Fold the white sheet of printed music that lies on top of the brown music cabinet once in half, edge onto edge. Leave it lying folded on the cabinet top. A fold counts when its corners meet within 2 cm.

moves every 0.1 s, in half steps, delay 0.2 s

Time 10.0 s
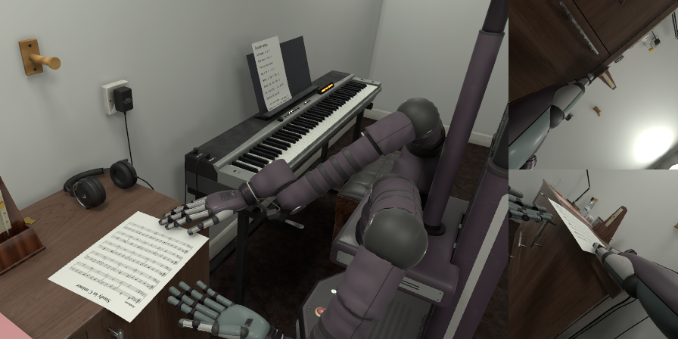C529 R475668464462592495412462470033t561618583i527660608m504672615r482661611l459633600e598583479 L486642397463409516584460464032t561382583i527341610m504330616r482339611l459364596e559598383

Rm501495505 L501496503
hold
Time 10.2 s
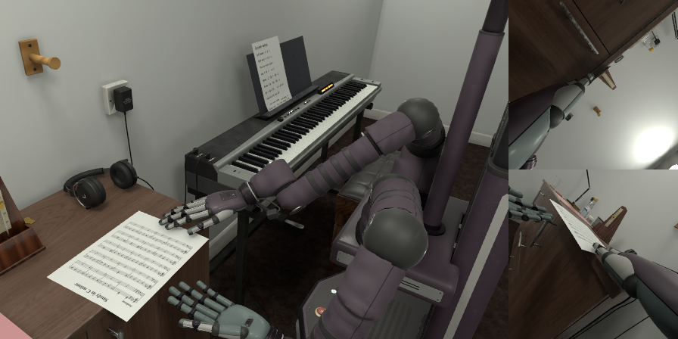C529 R475668464462592495412462470033t561618583i527660609m504671615r482661611l459633600e598583479 L486642397463409516584460464032t561382583i527341610m504330616r482339611l459364596e559598383

hold
Rm500495505
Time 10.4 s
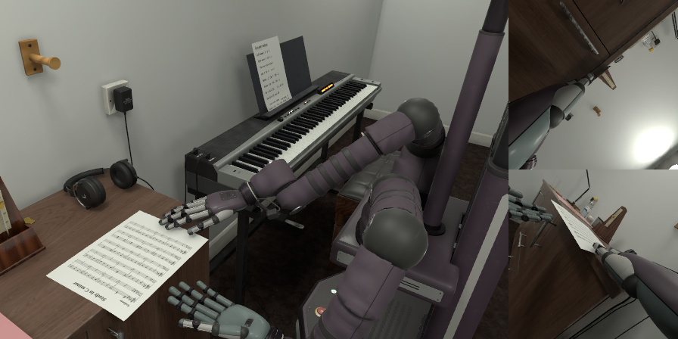C529 R475668464462592495413462470032t561618583i527660609m504671616r482661611l459633600e599583479 L486642397463409516584460464032t561382583i527341610m504330616r482339611l459364596e559597383

L502498501
Rm500495506
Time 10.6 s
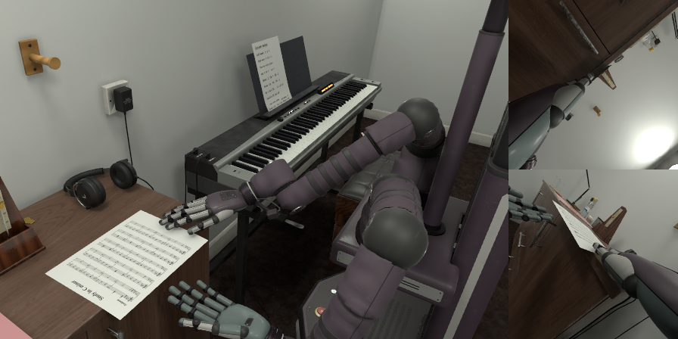C529 R475668464461592495413462470032t561618583i527660610m504671616r482661611l459633600e599583479 L486642397463409516584460464032t561382583i527341610m504330616r482339611l459364596e559597383

Ri501494506m501496505
Rm501495506
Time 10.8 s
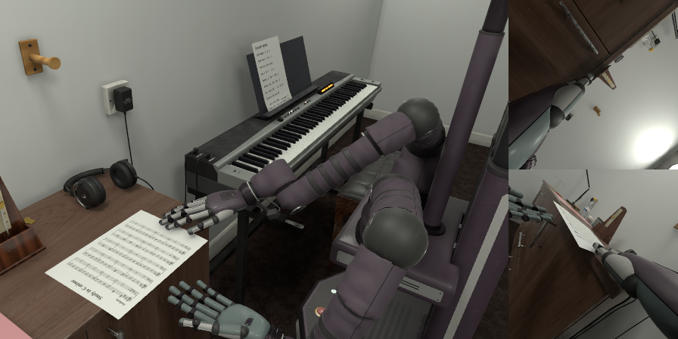C529 R475668464461592495413462470032t561618583i527660610m504670616r482661611l459633600e599583479 L486642397463409516584460464032t561382583i527341610m504330616r482339611l459364596e559597383

Rm501496505
hold
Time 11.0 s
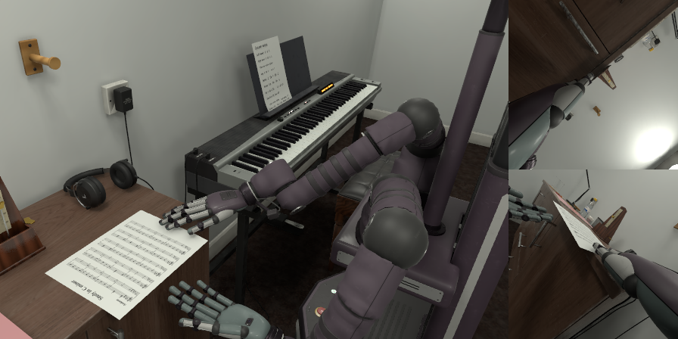C529 R475668464461592495413462470032t561618583i527660610m504670616r482661611l459633600e599583479 L486642397463409516584460464032t561382583i527341610m504330616r482339611l459364596e560597383

hold
hold
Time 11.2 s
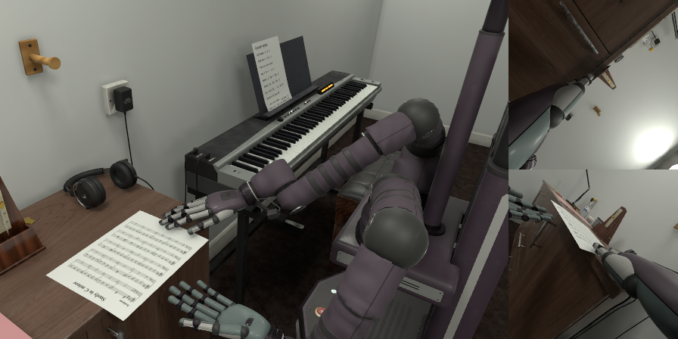C529 R475668464461592495413462470032t561618583i527659610m504670617r482661611l459633600e599583479 L486642397463409516584460464032t561382583i527341610m504330616r482339611l459364596e560597383

Rm500496504
L491494516500496500500
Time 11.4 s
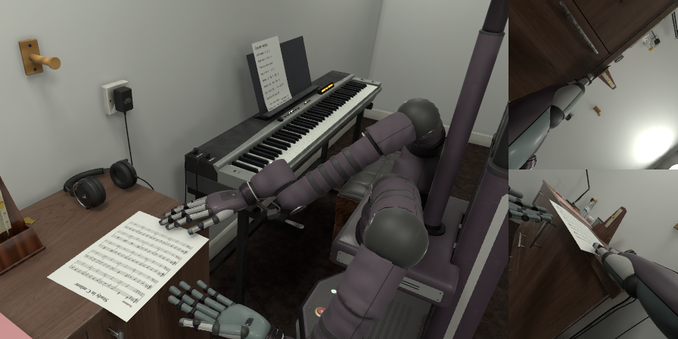C529 R475668464461592495413461470032t561618583i527659610m505671617r482661611l459633600e599583479 L486642397463409516584460464032t561382583i527341610m504330616r482339611l459364596e560597383

L470488541500492500500
Ri501495506 L454468556500490500500
L453446549
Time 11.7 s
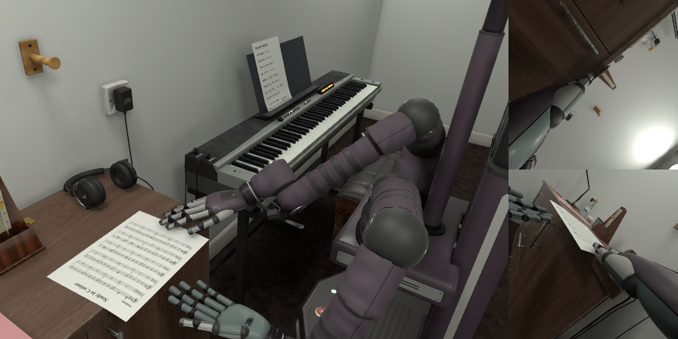C529 R475668464461592495413462470032t561618583i527659610m504670616r482661611l459633600e599583479 L486642397463409516584460465032t561382583i527341610m504330616r482339611l459364596e559597383

L453430540497496501500
L448430536493500501500
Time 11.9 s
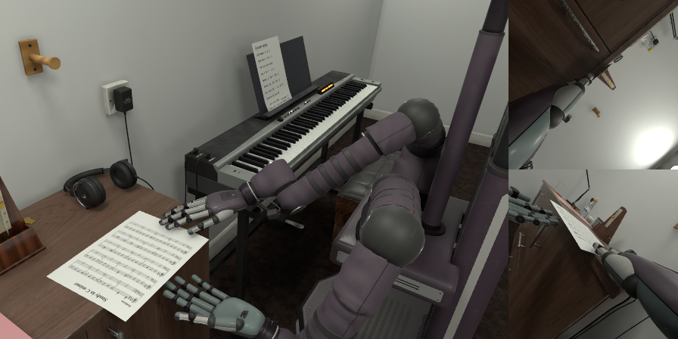C529 R475668464461592495413462470032t561618583i527659610m504671616r482661611l459633600e599583479 L483640402462408515585460467032t561382583i527341610m504330616r482339611l459364596e558596384

L436440543490502502500
L428452546488504503500
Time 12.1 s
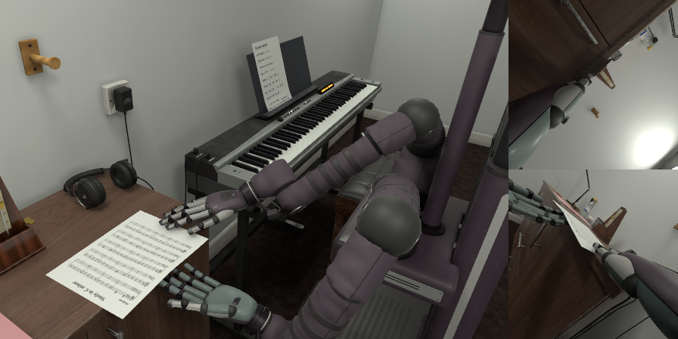C529 R475668464461592495413461470032t561618583i527660610m504671616r482661611l459633600e599583479 L479635405462408514586460469032t561382583i527341610m504330616r482339611l459364596e557592387

L426460552483504508500
L427462554475504511500
